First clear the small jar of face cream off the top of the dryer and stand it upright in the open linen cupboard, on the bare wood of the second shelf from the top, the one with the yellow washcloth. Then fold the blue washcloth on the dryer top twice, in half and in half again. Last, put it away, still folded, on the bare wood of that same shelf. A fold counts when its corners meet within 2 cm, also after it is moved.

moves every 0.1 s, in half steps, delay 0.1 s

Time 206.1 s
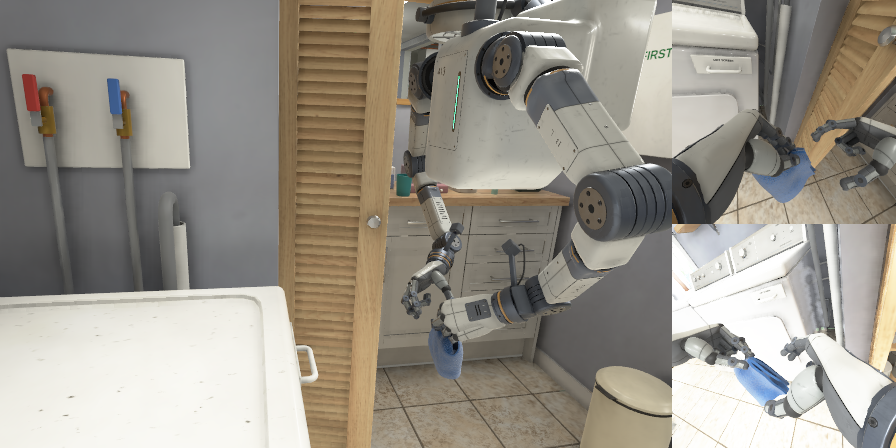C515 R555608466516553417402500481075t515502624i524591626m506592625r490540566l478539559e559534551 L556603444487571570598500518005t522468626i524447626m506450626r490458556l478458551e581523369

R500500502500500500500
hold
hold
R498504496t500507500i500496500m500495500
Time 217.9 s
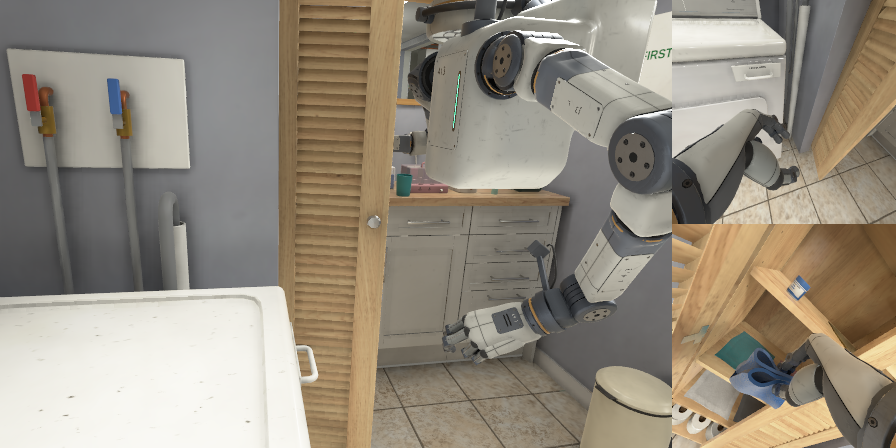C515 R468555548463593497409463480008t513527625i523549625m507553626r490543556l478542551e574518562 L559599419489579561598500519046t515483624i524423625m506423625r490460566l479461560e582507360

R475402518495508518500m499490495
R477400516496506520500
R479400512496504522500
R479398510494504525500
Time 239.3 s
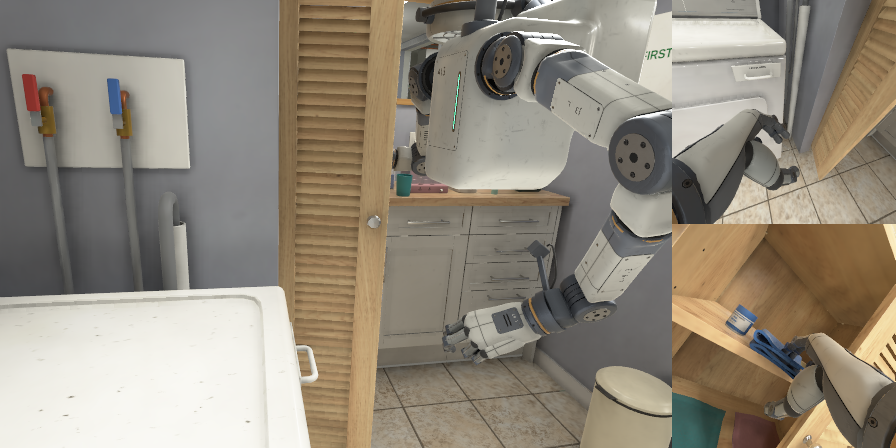C515 R443541551425566500434425501079t515500624i524594625m506594625r490540566l479539559e563531554 L559599419489579561598500519046t515483624i524423625m506423625r490460566l479461560e582507359

hold
hold
R500502500500500500500m500498500
hold
hold
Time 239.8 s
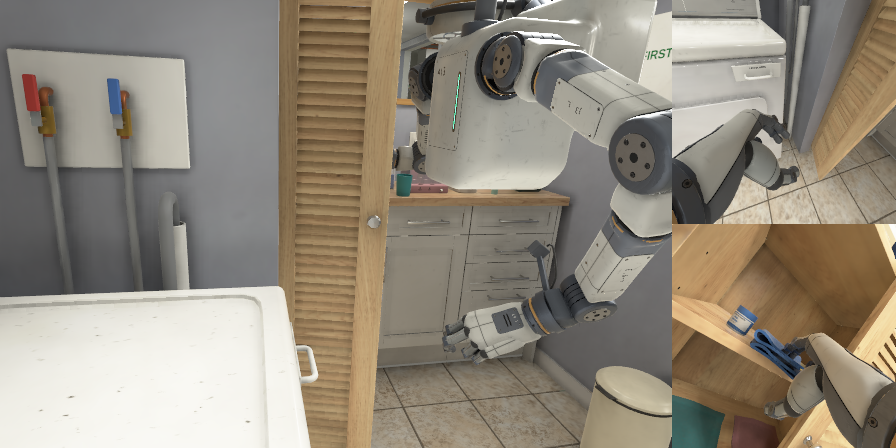C515 R444541551423564499436423500079t515500624i524594626m506594626r490540566l479539559e564530555 L559599419489579561598500519046t515483624i524423625m506423625r490460566l479461560e582507359

R496502498500504506500t500507500i500495499m500494499
R494502496501508510500t500513500i500489499m500488499
R492502497501510512500i500489500
R492502497501510512500t500512500i500487500m500488500
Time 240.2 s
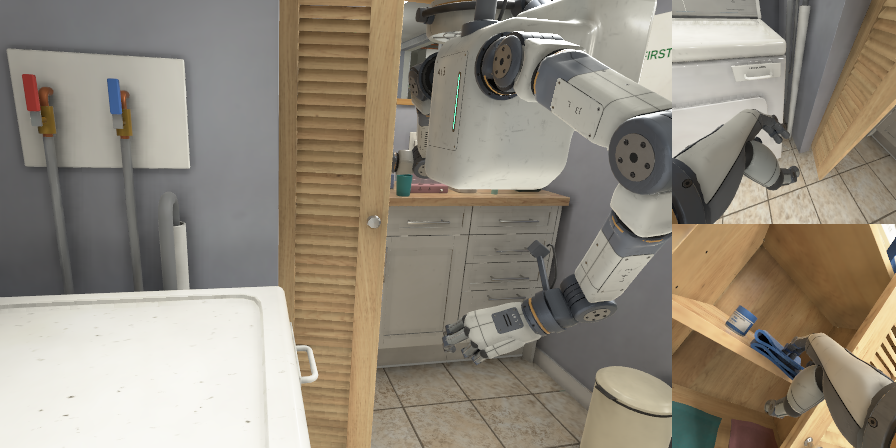C515 R443541551420560502440420502065t515508624i524588625m506588625r490540566l479539559e563535549 L559599419489579561598500519046t515483624i524423625m506423625r490460566l479461560e582507359

R494504496501510512500t500511500i500487500m500488500
R494504496501508512500t500510500i500488500m500488500
R494504496501508510500t500509500i500501500m500495500
R496504498500508506500t500509500i500503500m500502500
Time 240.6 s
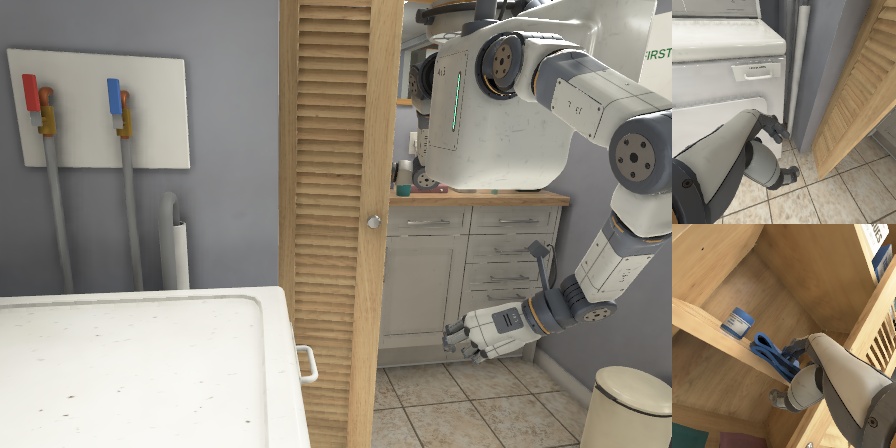C515 R441540550415551508449414505043t515521624i524578626m506579626r490540566l479539559e562541539 L559599419488579561598500519046t515483624i524423625m506423625r490460566l479461560e582507359

R496502498500506502500t500499500i500498500m500498499
R494498498500504500500t500500499i499493500m500494499r500500499l500500499
R494496498500504500500t500503500i500495500m500495500r499500500l500500501
R496496500500506496500t500503500i500488500m500488500r500500501l500500501
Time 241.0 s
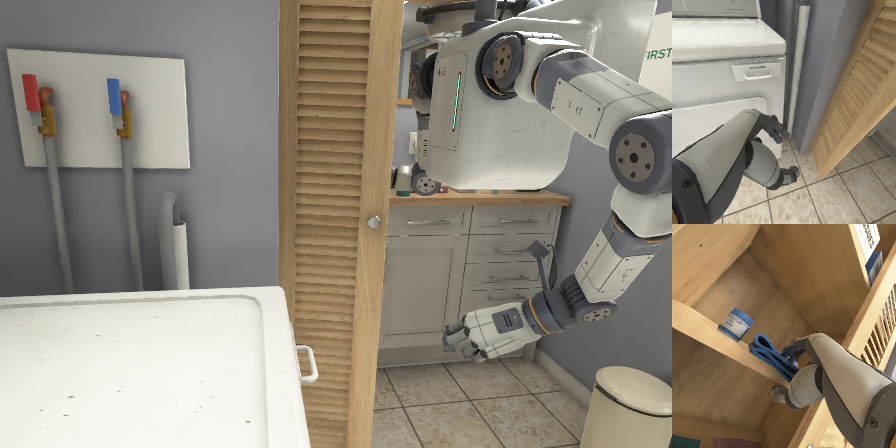C515 R441539550414549512451413507039t515524624i524578626m506578625r490540566l479539559e560543535 L559599419489579561598500519046t515483624i524423625m506423625r490460566l479461560e582507359

R496494500499504488500i500488500m500488500r500500501l500500501
R496490500496502478500t500503500i500488500m500488500
R498490502494502470500m500493499
R498490502493502464500t500501500i500496499m500497499
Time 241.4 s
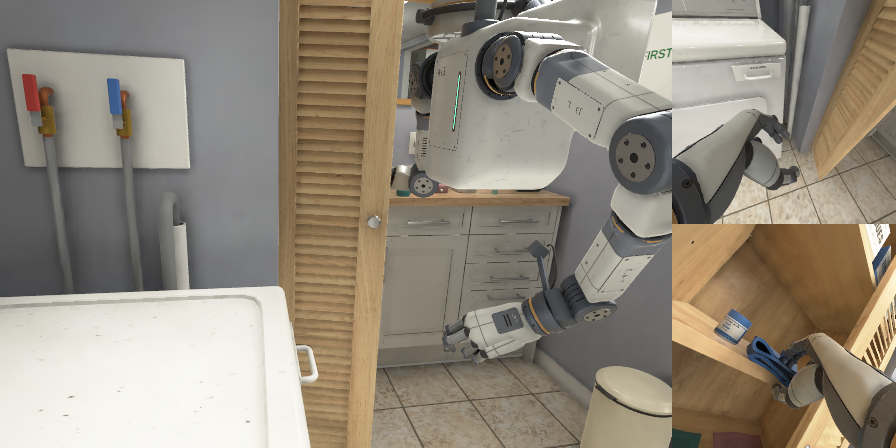C515 R440537550420558513442419510027t515527624i524569626m506570627r490540567l479539560e558543536 L559599419489579561598500519046t515483624i524423625m506423625r490460566l479461560e582507359

R496490502493500462500t500504499i499493498m500494498r500500499l500500499
R496488502495500462500t501510497i499491497m500492497r500500497l501500497
R496488502495500462500t501513497i498490498m500490497
R494490502493500462500t501511497i499492498r500500497
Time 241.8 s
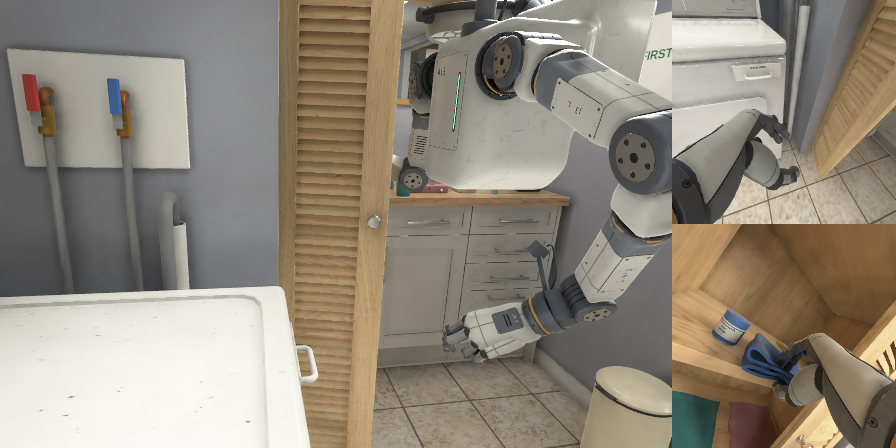C515 R440535550438578510423437513017t515533623i524564625m507565625r490540565l479539558e550539545 L559599419489579561598500519046t515483624i524423625m506423625r490460566l479461560e582507359

R492492503493500464500r500500497l501500497
R494492502493500464500i499493498m499494498r500500497
R496494502493500464500t501505499i499494499m499496499r500500497
R496494502495500464500t500503499i499495499r500500497l500500498
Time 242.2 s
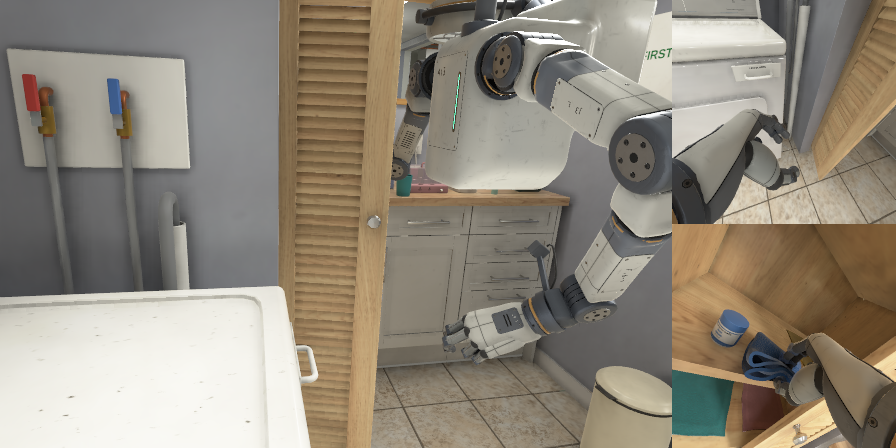C515 R439533550461592506409460515011t515536623i523562625m506562624r490540561l479539555e538531553 L559599419489579561598500519046t515483624i524423625m506423625r490460566l479461560e582507359

R498496502496502474500t500502500i500496500m500497500l500500498
R500500502497502486500t500501500i500497500m500498500r500501498l500501498
Rt500501500i500498500
R500502500t500501500r499502500l500501500
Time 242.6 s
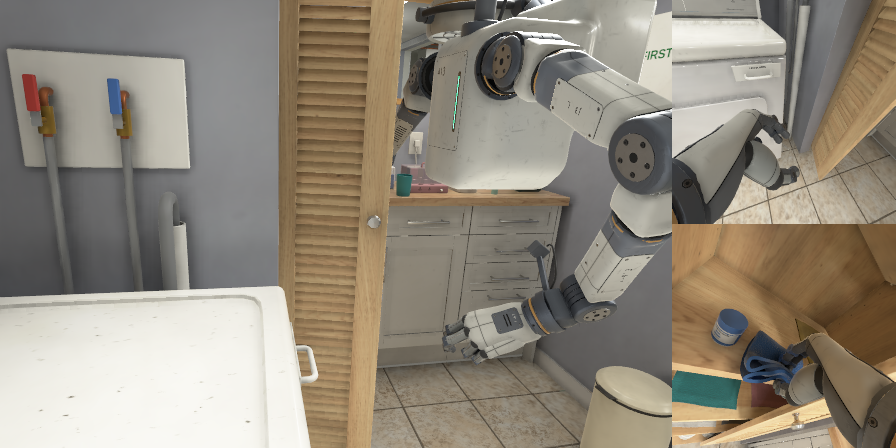C515 R440533550476597504404476516013t515533624i524561625m506562625r490540559l479540553e532527555 L559599419489579561598500519046t515483624i524423625m506423625r490460566l479461560e582507359

Rm500499500r499501502l500500502
Rt500501500l500500503
Ri500499500r500500503
Rt500503499i500498500m500499500r500500503l500500502
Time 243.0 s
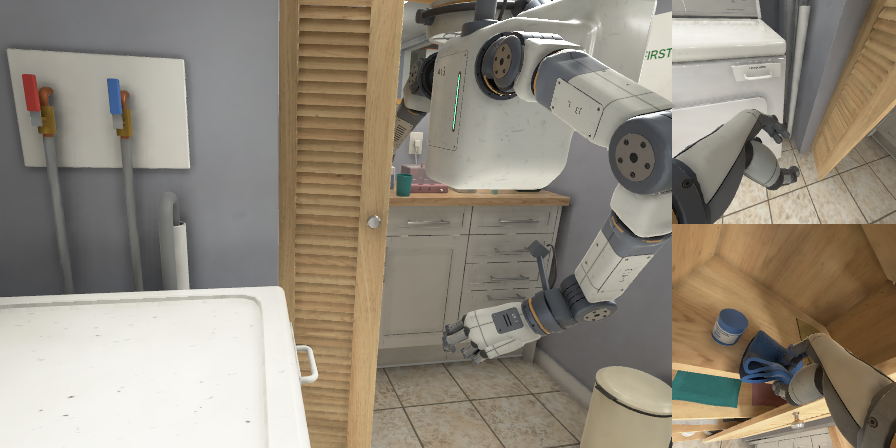C515 R440533550476597504404476516015t515531624i523561625m506561625r490541561l479540555e532527555 L559599419489579561598500519046t515483624i524423625m506423625r490460566l479461560e582507359

Rt501508498i500496499m500497499r500500501
Rt501513496i499494498m500494498r500500498l500500499
Rt501514496i499493498l501501498
Rm500494498r500500497
Rr500501497l501501498
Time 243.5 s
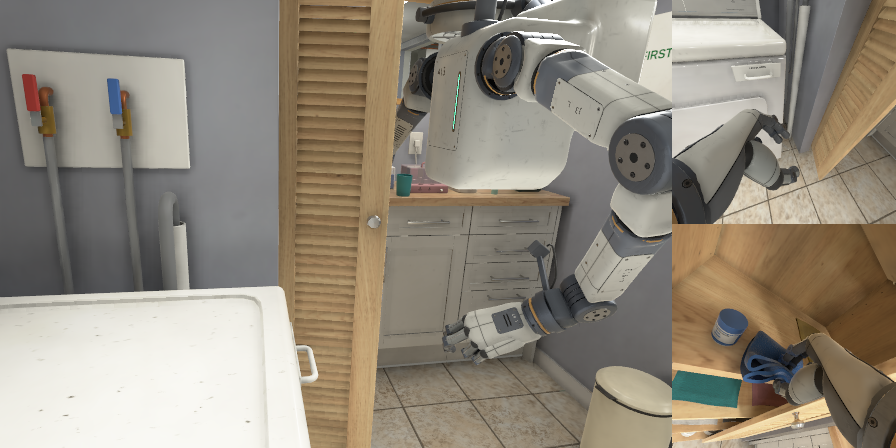C515 R440533550476597504404476516011t515535624i524560625m506560624r490541560l479541555e532527555 L559599419489579561598500519046t515483624i524423625m506423625r490460566l479461560e582507359

R498502500i499493498l500500498
Rt501512496m499494498r500501497l500500498
R500500498i499493498l500500498
R498496498r500501498l500501498
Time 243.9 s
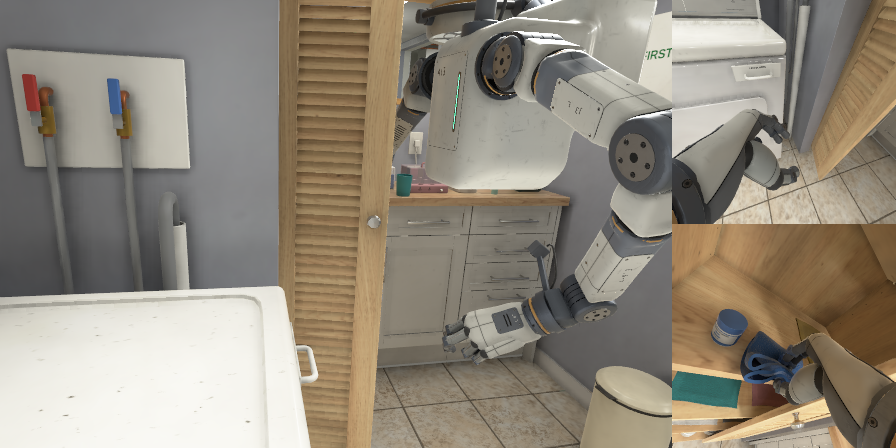C515 R439533550476597504404476516010t515535624i524560625m506560625r490542557l478541552e531527555 L559599419489579561598500519046t515483624i524423625m506423625r490460566l479461560e582507359

R496488500502500502500m500494498
R494472502502498506500
R492458501501498510500i499493498
R486448501501498512500
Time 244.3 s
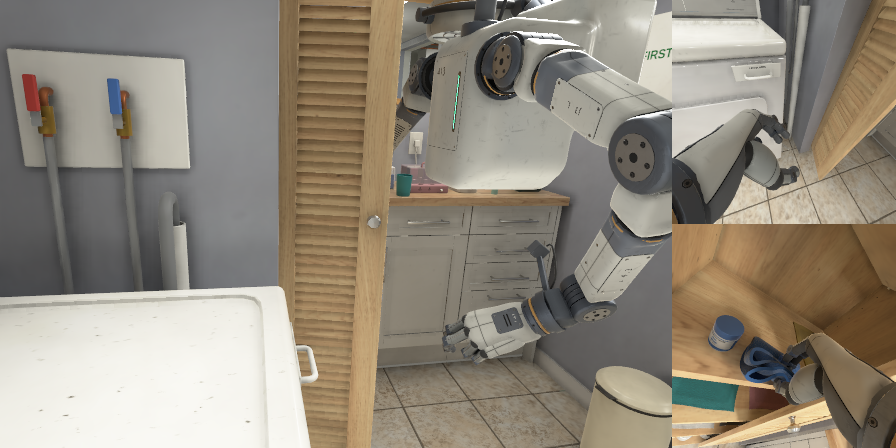C515 R438528551474596505405473515009t515536623i524559625m506560625r490543556l478542551e530526556 L559599419489579561598500519046t515483624i524423625m506423625r490460566l479461560e582507359

R480444502503498516500
R468442503504494522500m500493497
R460440501502492526500
R458442501502492526500
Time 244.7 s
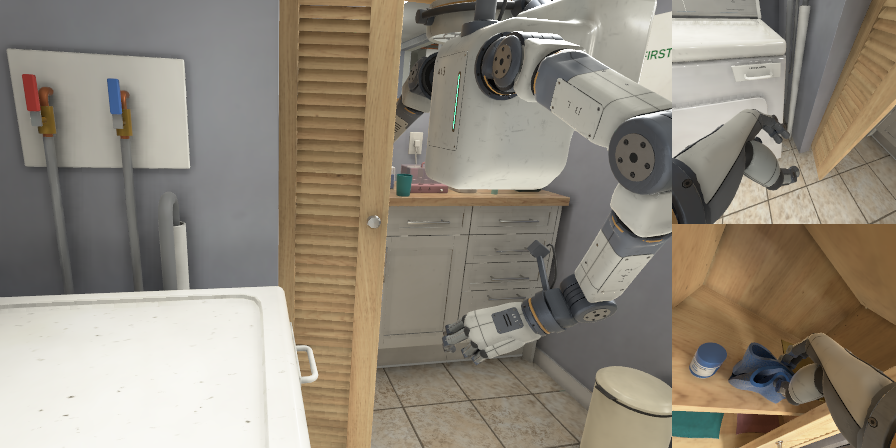C515 R433516551461592505409460512009t516536623i524560626m507560625r490543556l478542551e527524556 L559599419489579561598500519046t515483624i524423625m506423625r490460566l479461560e582507359

R458446503504492526500i498492497
R468462503504494522500
R482476501501496514500
R492488501
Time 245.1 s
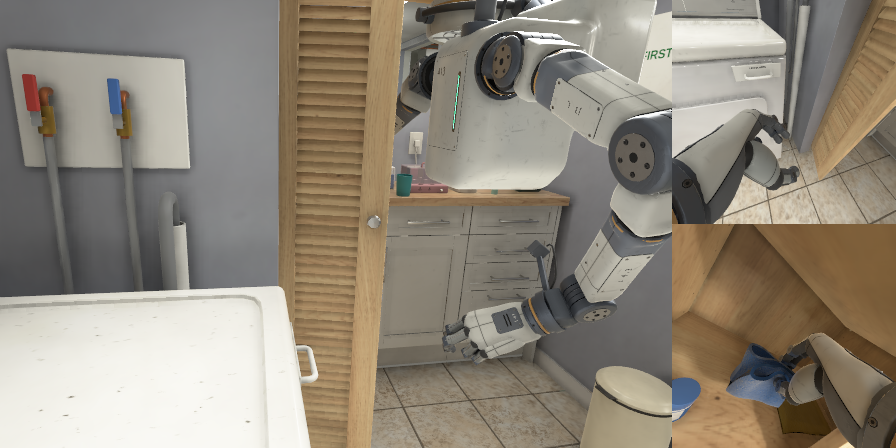C515 R424505551445584504417445507008t516537623i523560626m507560625r490543556l478542551e522522556 L559599419489579561598500519046t515483624i524423625m506423625r490460566l479461560e582507359

R498494500500500504500
hold
hold
hold
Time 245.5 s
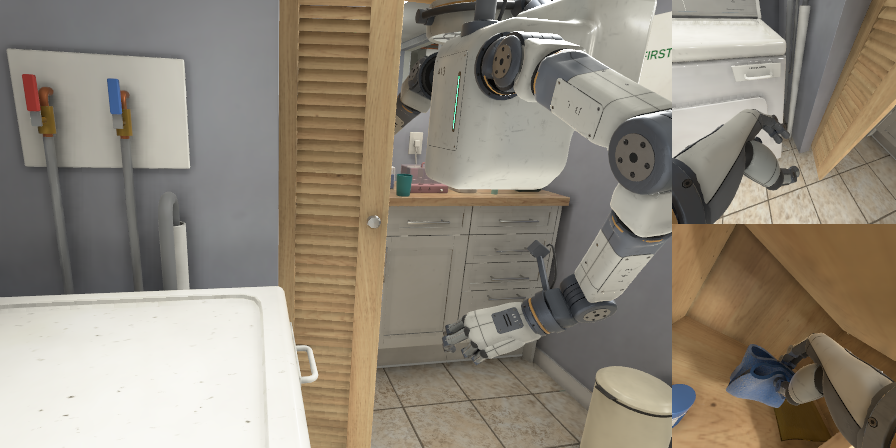C515 R424504551444583505418444506008t516537623i523560626m507560625r490543556l478542551e522522556 L559599419489579561598500519046t515483624i524423625m506423625r490460566l479461560e582507359

hold
hold
hold
hold
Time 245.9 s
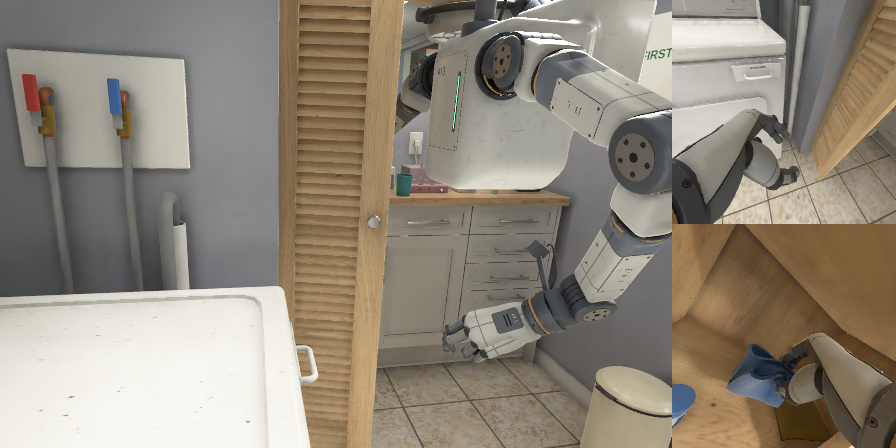C515 R424504551444583505418444507008t516537623i523560626m507560625r490543556l478542551e522522556 L559599419489579561598500519046t515483624i524423625m506423625r490460566l479461560e582507359

hold
hold
hold
R494502500500498504500
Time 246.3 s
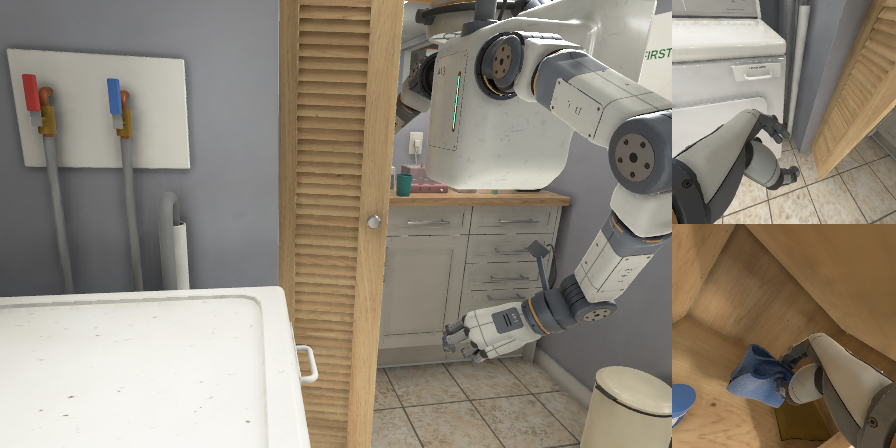C515 R424504551444583505417444507008t516537623i523560626m507560625r490543556l478542551e522522556 L559599419489579561598500519046t515483624i524423625m506423625r490460566l479461560e582507359

R488502501501498508500
R480504500501498516500
R470506500500496524500
R462506501500494530500
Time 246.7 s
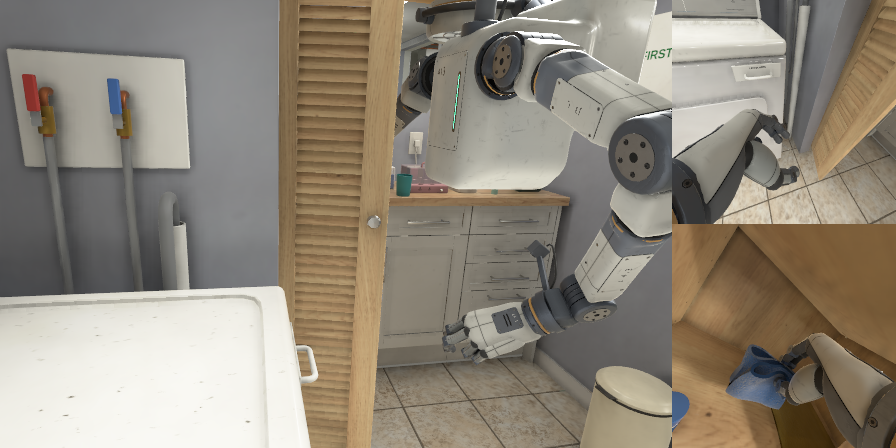C515 R420505551437578504423437505008t516537623i523560626m507560625r490543556l478542551e523523554 L559599419489579561598500519046t515483624i524423625m506423625r490460566l479461560e582507359

R458506499501494534500
R456510500503494536500
R456512500503494536500
R454518498501494534500
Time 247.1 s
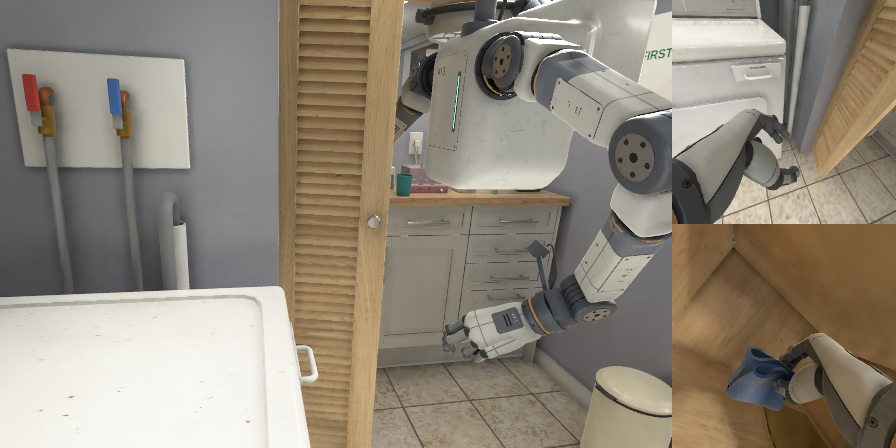C515 R410506552420560501440420501008t516537623i523560626m507560625r490543556l478542551e523527551 L559599419489579561598500519046t515483624i524423625m506423625r490460566l479461560e582507359

R456524498500494530500
R464532501500494524500
R476538504500496520500
R494540502499498514500
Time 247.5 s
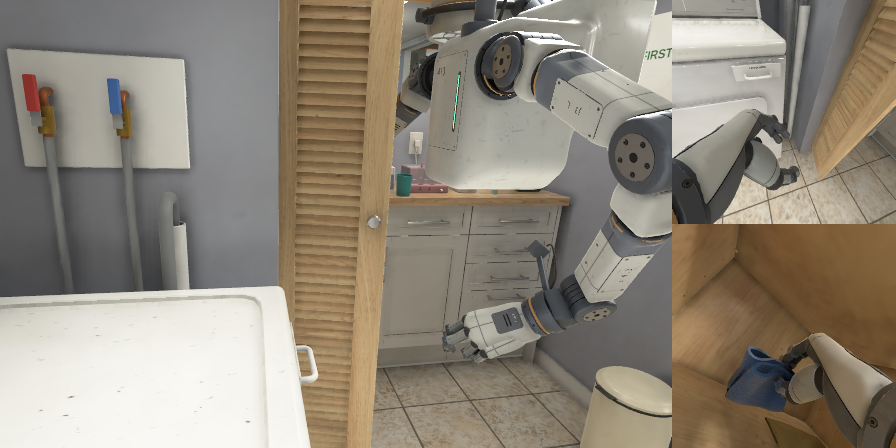C515 R401511551410543498457410499008t516537623i523560626m507560625r490543556l478542551e522523554 L559599419489579561598500519046t515483624i524423625m506423625r490460566l479461560e582507359

R510542501501498508500
R520540500
R528540500500500502500
R530534500
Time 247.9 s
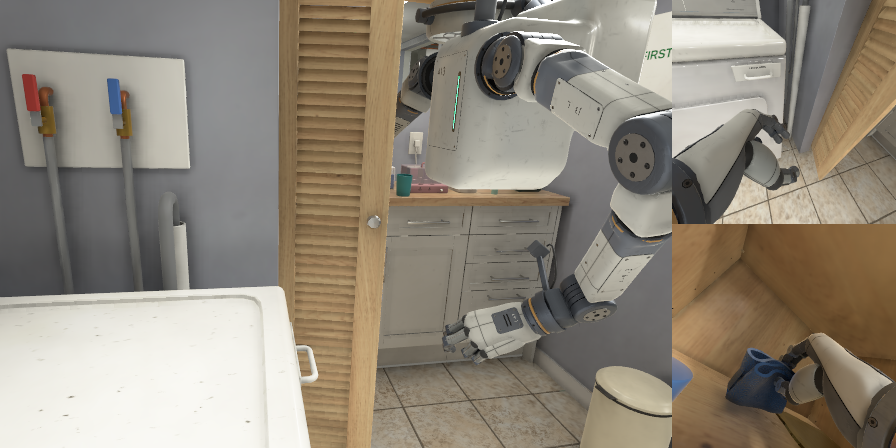C515 R403520552408538497462407499008t516537623i523560626m507560625r490543556l478542551e523522556 L559599419489579561598500519046t515483624i524423625m506423625r490460566l479461560e582507359

R532530499
R532526501
R532524501
R530520500
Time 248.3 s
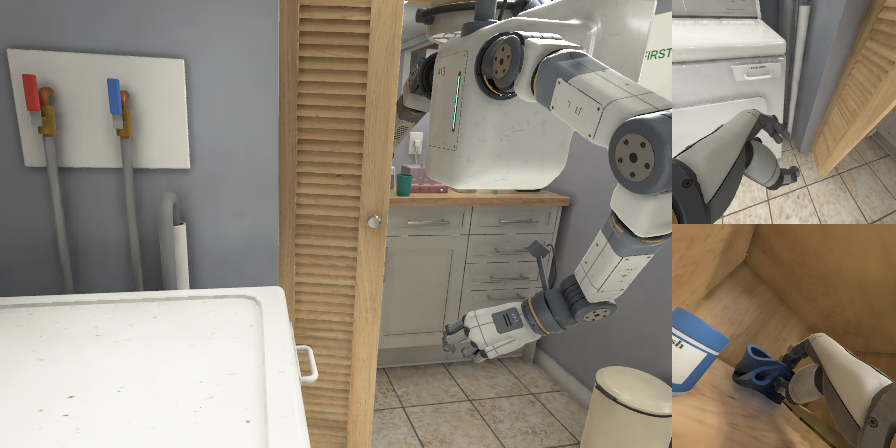C515 R411527552407538497462407499008t516537623i523560626m507560625r490543556l478542551e531526557 L559599419489579561598500519046t515483624i524423625m506423625r490460566l479461560e582507359

R530518500
R530514502
R528512502
R526508500
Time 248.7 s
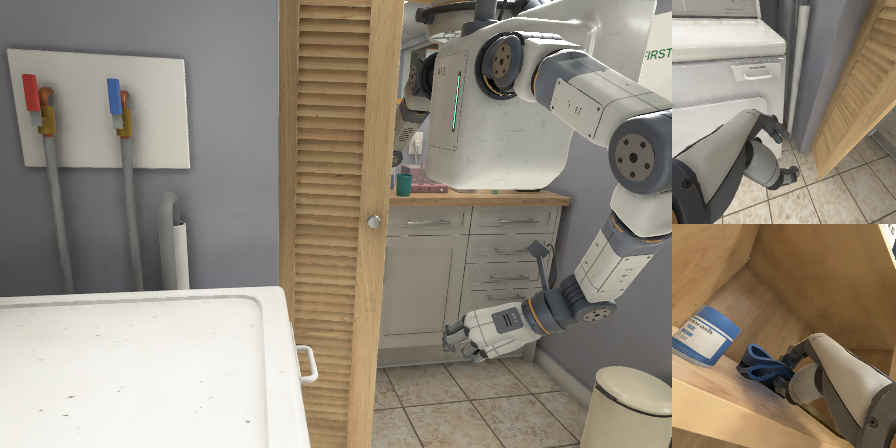C515 R418531552407538498462407499008t516537623i523560626m507560625r490543556l478542551e537527557 L559599419489579561598500519046t515483624i524423625m506423625r490460566l479461560e582507359

R522506500
R514504501
R508502499
R504502500
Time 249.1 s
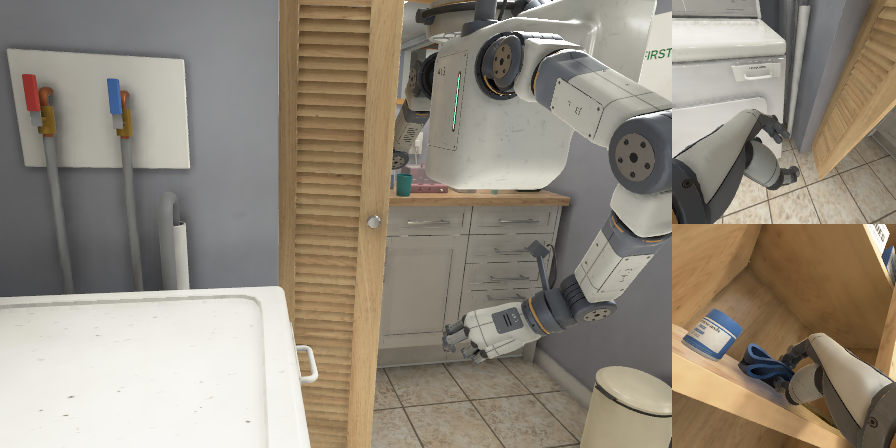C515 R421532552407538497462407499008t516537623i523560626m507560625r490543556l478542551e540528558 L559599419489579561598500519046t515483624i524423625m506423625r490460566l479461560e582507359

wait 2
R500500500
Rm499493497
R500498500t500504499i500497498m499498498r500499502l500499501
Rt500493501i500506500m500506500r500499503l501498505
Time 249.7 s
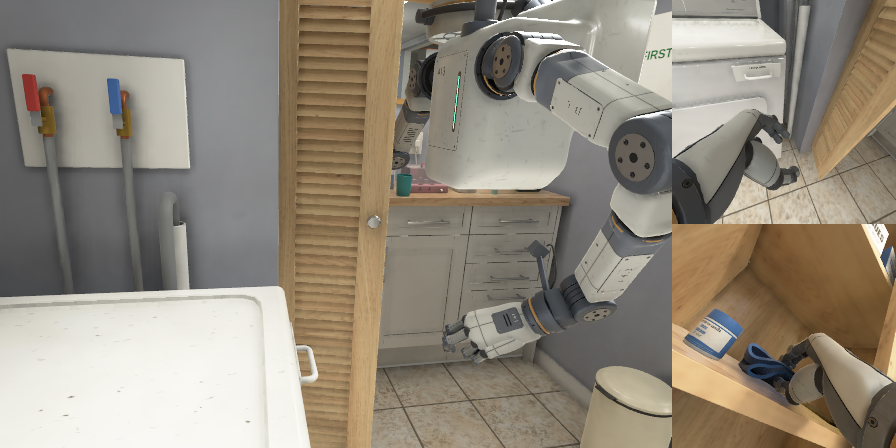C515 R421532552407538497462407499008t516537623i523560626m507560625r490543556l478542551e541528558 L559599419489579561598500519046t515483624i524423625m506423625r490460566l479461560e582507359

R500496500500500498500t500486502i500511500m500511500r500498508l501497506
R500496500t500484501i500512500m500511500r500499505l501498507
R500496500t500488501m500508500
R500498500500500498500i500503500m500503500r500500502
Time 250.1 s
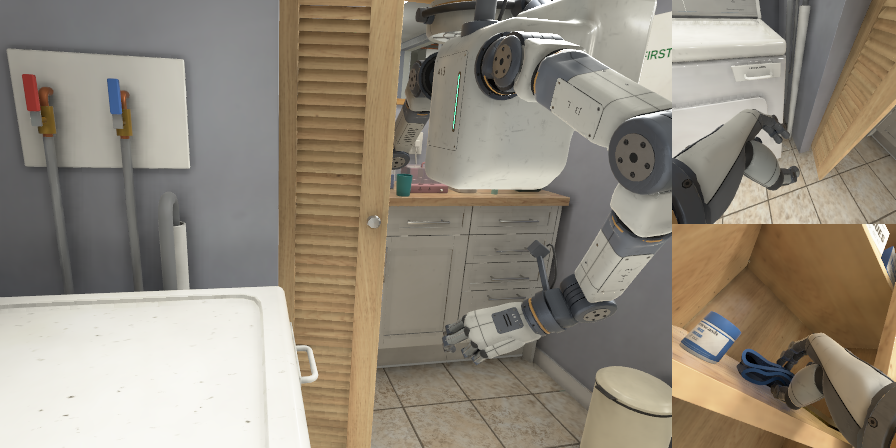C515 R421531552408538497462408499030t515526624i524571626m506571625r490541563l479539558e541528558 L559599419489579561598500519046t515483624i524423625m506423625r490460566l479461560e582507359

R500500500500500496500t499493500
R502500500r500500502l500500501
R504498500500500498500t499494500r500500502
R508498501
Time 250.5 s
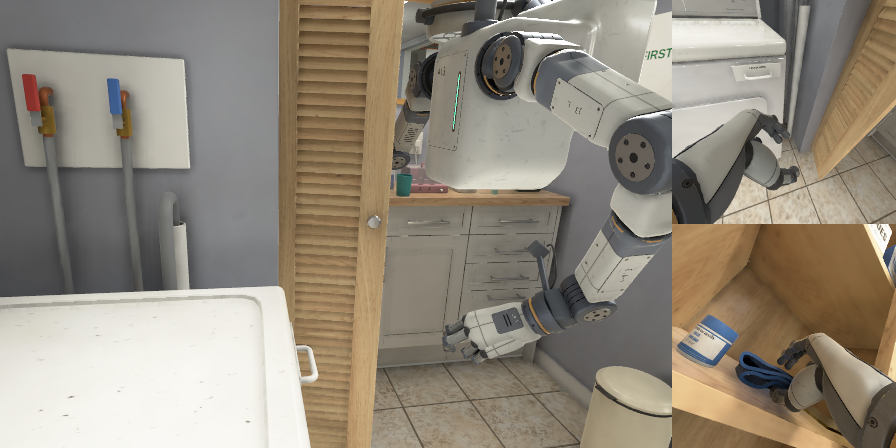C515 R422530552408540497460408499037t515521624i524573626m506573625r490541565l479539560e542528558 L559599419489579561598500519046t515483624i524423625m506423625r490460566l479461560e582507359

R520500502500500498500
R532500501
R542500501
R544496500t500498501
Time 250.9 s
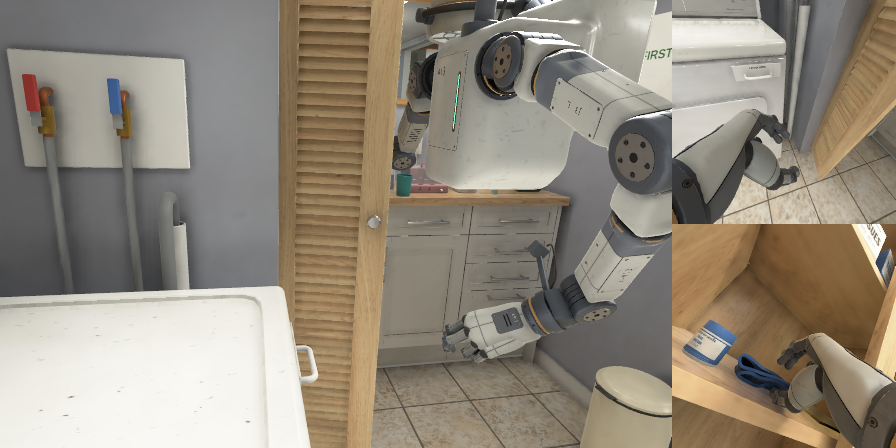C515 R427530552409541497459409499038t515520624i524573626m506573625r490540566l479539560e546528558 L559599419489579561598500519046t515483624i524423625m506423625r490460566l479461560e582507359

R538490501500502496500
R528478502501504490500
R512464501503506482500t501502500
R502456500502508478500t501503500e475562416
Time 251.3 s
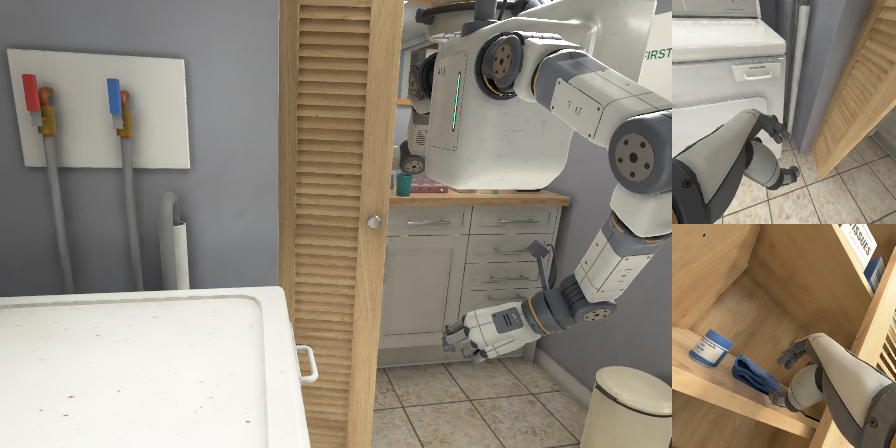C515 R434527553411546499454411499040t514518625i524573626m506573625r490540566l479539560e555531556 L559599419489579561598500519046t515483624i524423625m506423625r490460566l479461560e582507359

R492458503502510476500e445554414
R482466503502512474500e429528441
R471478508504512474500e424504472
R461484511504512474500
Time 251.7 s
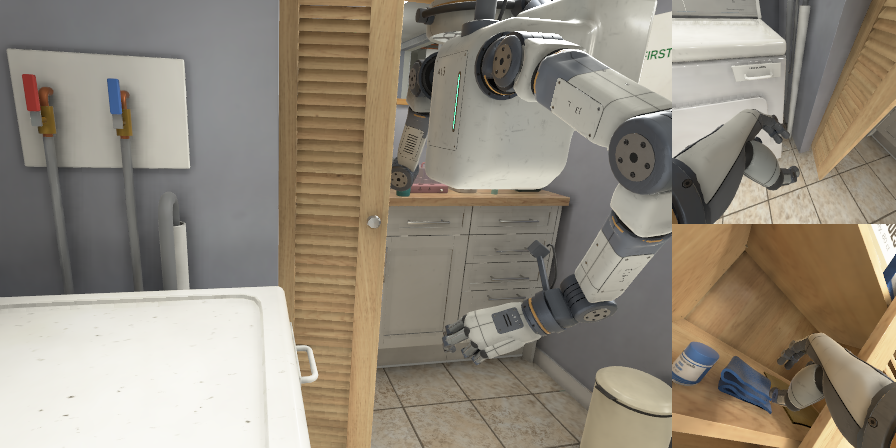C515 R432519554421561507439421502037t515521625i524572626m506573625r490540566l479539560e545541541 L559599419489579561598500519046t515483624i524423625m506423625r490460566l479461560e582507359

R455490510504510474500
R452490508504510476500
R455490510504510478500
R453488510504510478500
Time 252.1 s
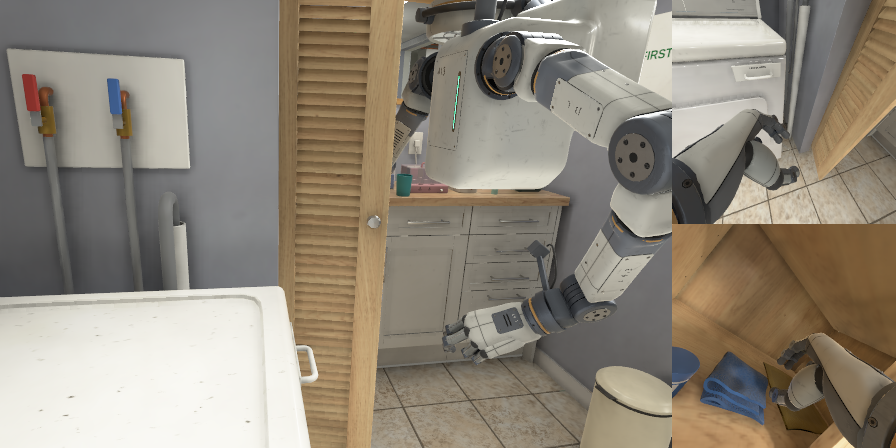C515 R423517556435575514425434505037t515521625i524573626m506573625r490540566l479539560e528537539 L559599419489579561598500519046t515483624i524423625m506423625r490460566l479461560e582507359

R452488508504510476500
R454490508504510476500
R455490510504510478500
R459490509504510480500
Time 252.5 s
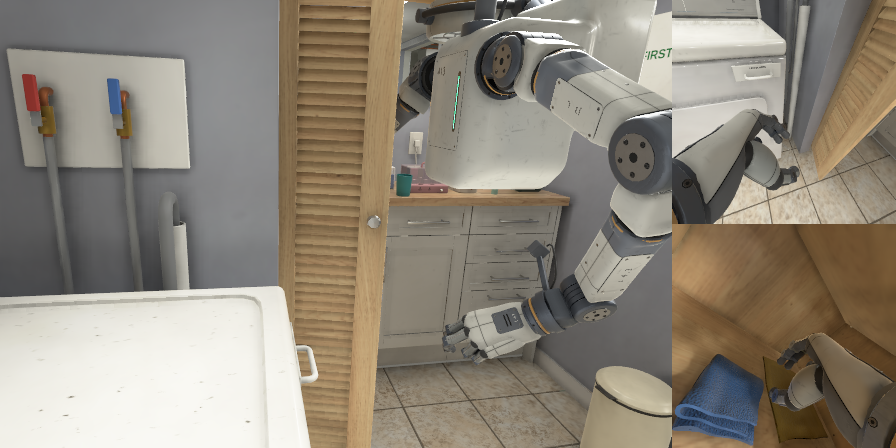C515 R412515559453586522414451510037t515521625i524573626m506573625r490540566l479539560e510525540 L559599419488579561598500519046t515483624i524423625m506423625r490460566l479461560e582507359

R468492507503508484500
R480496504501504490500
R490498501
hold
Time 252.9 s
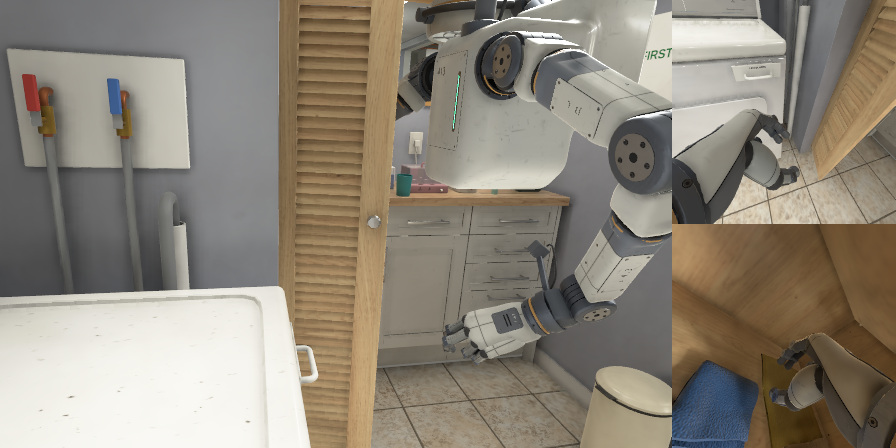C515 R408514560462589524410458513037t515521625i524573626m506573625r490540566l479539560e504519539 L559599419489579561598500519046t515483624i524423625m506423625r490460566l479461560e582507359

hold
R506506498498498498500t500495500i500505500m500505500
R513512493496498494500t500488500i500512500m500512500
R523518490491496489500
R529526486487492485500
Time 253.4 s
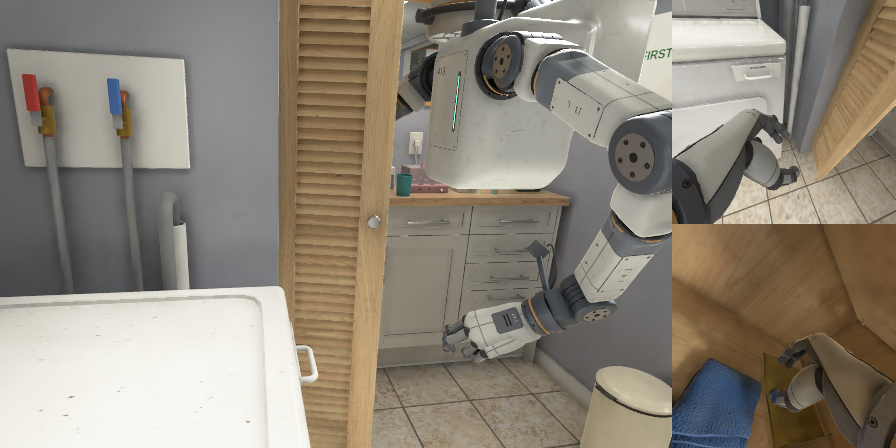C515 R409515559464590523409460513046t515517625i524577626m506577625r490540566l479539560e504519539 L559599419489579561598500519046t515483624i524423625m506423625r490460566l479461560e582507359

R533530483484490481500
R533532483484492481500
R533532483484492481500
R533532483484492481500
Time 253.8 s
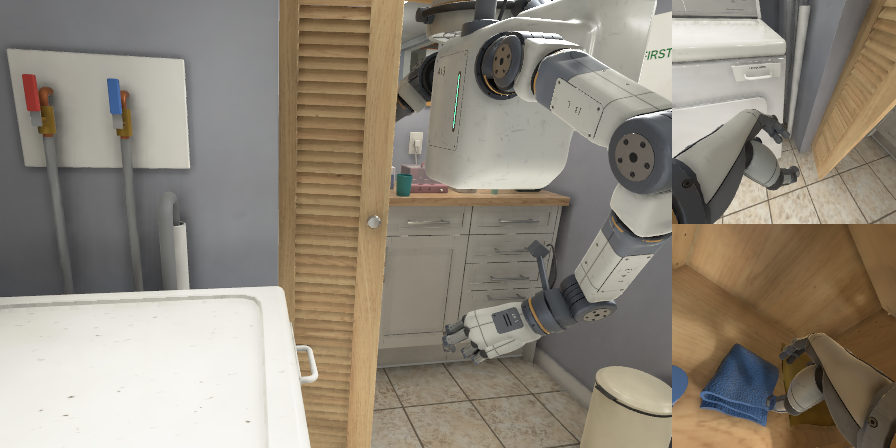C515 R416522555474596511404473511060t515509625i524584626m506584625r490540566l479539560e506521540 L559599419489579561598500519046t515483624i524423625m506423625r490460566l479461560e582507359

R529530486489494485500
R523528488493496487500
R515526493495498490500
R510522497498500494500
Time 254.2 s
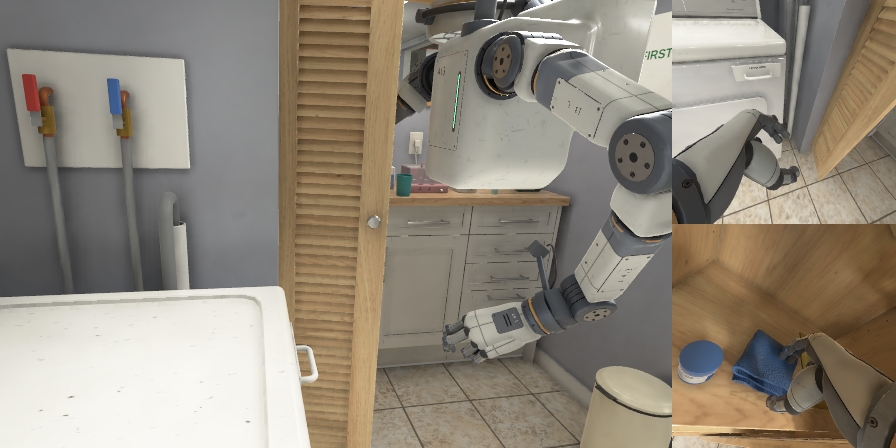C515 R423528552485599502401485508061t515509625i524584626m506585625r490540566l479539560e508522540 L559599419489579561598500519046t515483624i524423625m506423625r490460566l479461560e582507359

R504516498500500496500
R502512500500500496500
R504508500
R508506499
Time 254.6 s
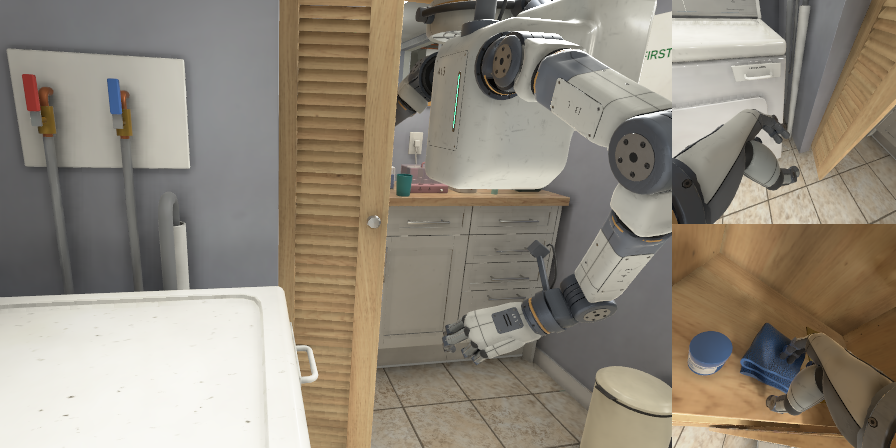C515 R424532551489599501401489507061t515509625i524585626m506585625r490540566l479539560e509523540 L559599419489579561598500519046t515483624i524423625m506423625r490460566l479461560e582507359

R514504501500500500500m500499500
R522504500500500502500i500499500
R526504500500500502500
R526502500500500502500m500498500
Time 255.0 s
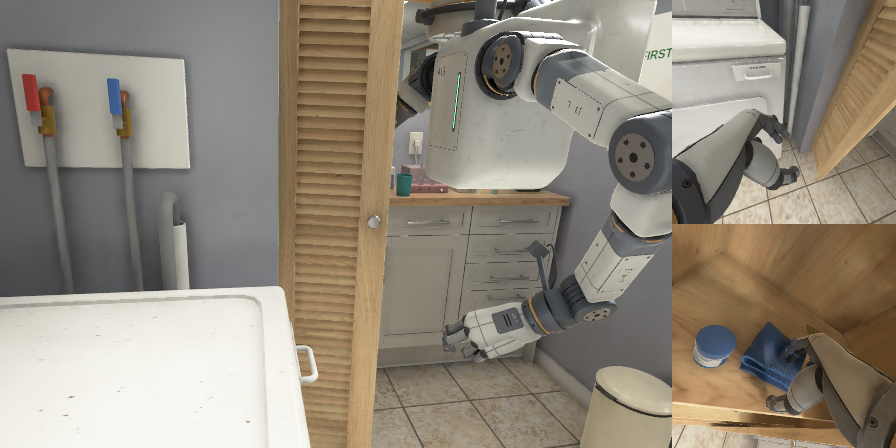C515 R427533551488599501401488507062t515509625i524585626m506585625r490540566l479539560e511526540 L559599419489579561598500519046t515483624i524423625m506423625r490460566l479461560e582507359

R526504500500500504500i500498499
R526506500500500506500
R524508500501500514500
R522510500502500522500i500498500
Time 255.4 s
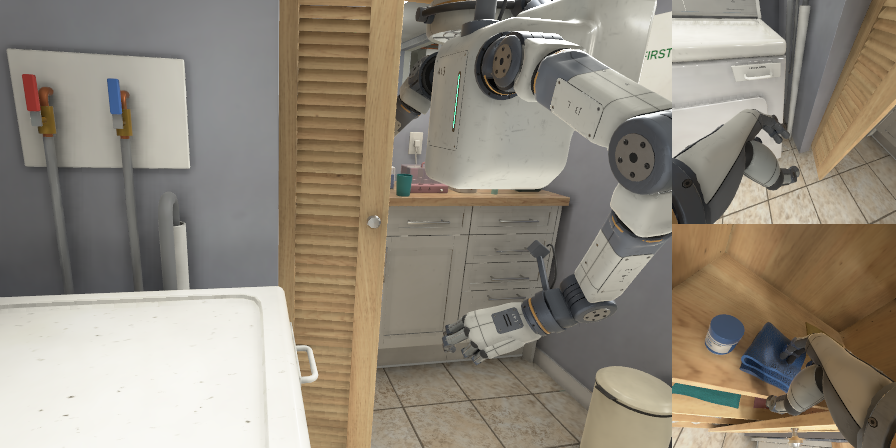C515 R433533551483598502402483508061t515509625i524584625m506585625r490540566l479539560e519532540 L559599419489579561598500519046t515483624i524423625m506423625r490460566l479461560e582507359

R522512500502500526500
R522514500502500530500i500499501
R522514500503500532500
R520514500503498532500e562534467
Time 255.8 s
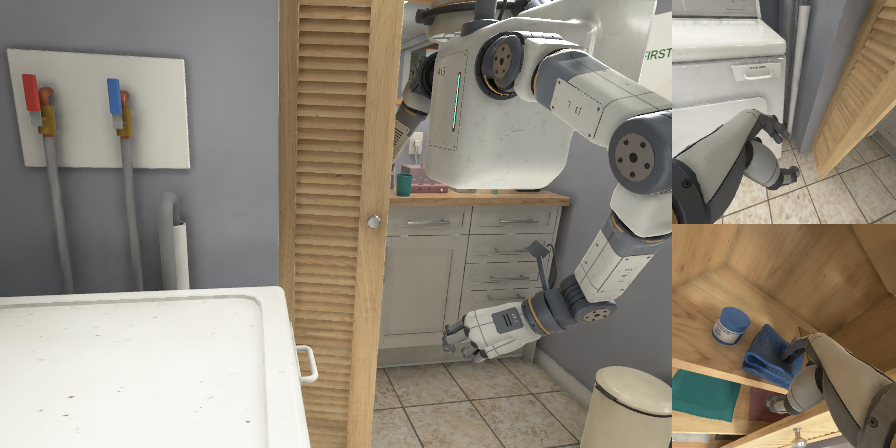C515 R437535551465594503407465507061t515509625i524584625m506585625r490540566l479539560e529538538 L559599419489579561598500519046t515483624i524423625m506423625r490460566l479461560e582507359

R516516501503498532500
R514516501503500532500
R512514499503500532500
R512514499503500532500m499498500
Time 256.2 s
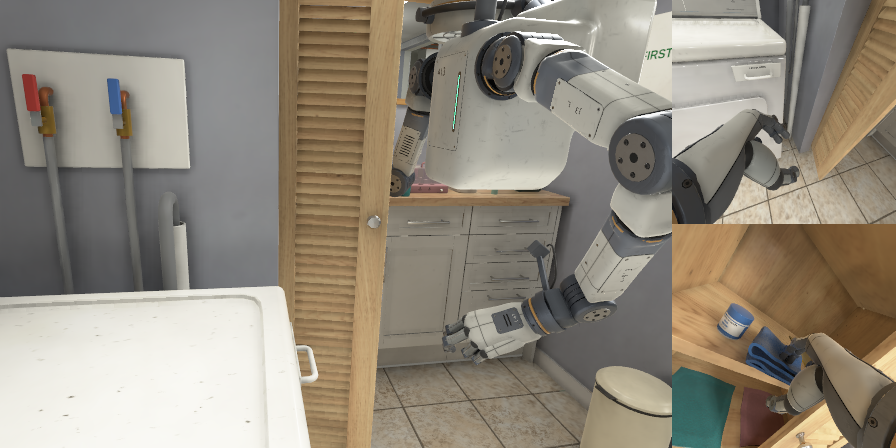C515 R440537551444582504418443506061t515509625i524585626m506585625r490540566l479539560e542544531 L559599419489579561598500519046t515483624i524423625m506423625r490460566l479461560e582507359

R510514499503500534500
R508514501503500532500
R508512501502500526500m500498500
R506510502501500518500
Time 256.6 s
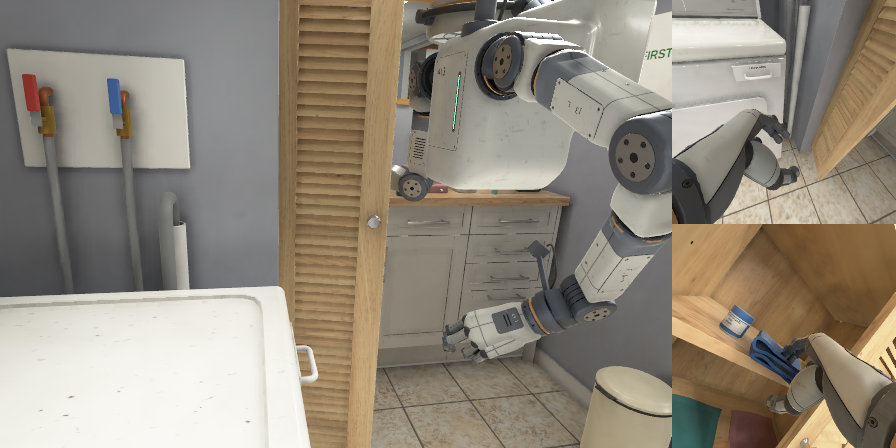C515 R441539551425566506434425505061t515509625i524584626m506585625r490540566l479539560e554545529 L559599419489579561598500519046t515483624i524423625m506423625r490460566l479461560e582507359

Ri500498500
hold
hold
hold
R496502500501502508500t500510500i500488500m500487500
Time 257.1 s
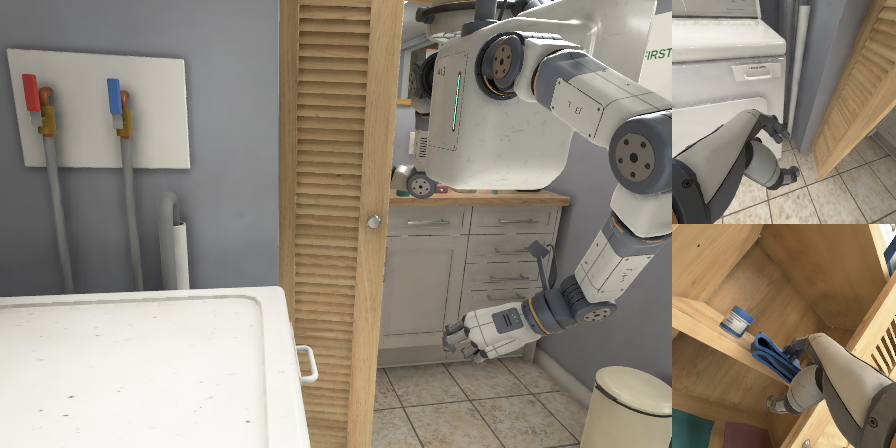C515 R442540552420560506440420504061t515509625i524584626m506585625r490540566l479539560e559544533 L559599419489579561598500519046t515483624i524423625m506423625r490460566l479461560e582507359

R494504500501506514500m500488500
R496502500501506510500t500510500i500488500m500488500
R496502498500504502500t500511499i500487499m500497499
R496500498500504498500t500511499i500499499m500500499
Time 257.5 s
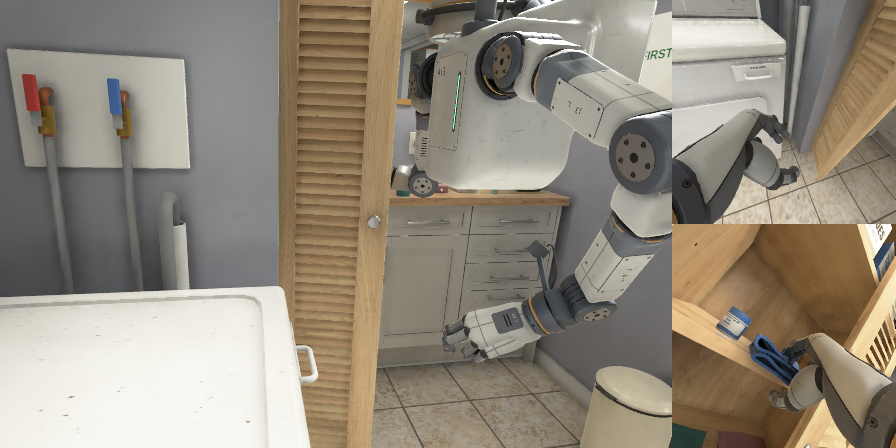C515 R441539552416554509446416506043t515519625i524576626m506576626r490540566l479539560e559544533 L559599419488579561598500519046t515483624i524423625m506423625r490460566l479461560e582507359

R496498498497502492500t500502499i499496499m500496499
R496494498497502484500t500504499i499493499m500492499r500500498l500501498
R496490498498500476500t500502500i500495500m500489500r500500501l501500500
R498490500496500472500t500502500i500495500m500495500r500500501e458504477
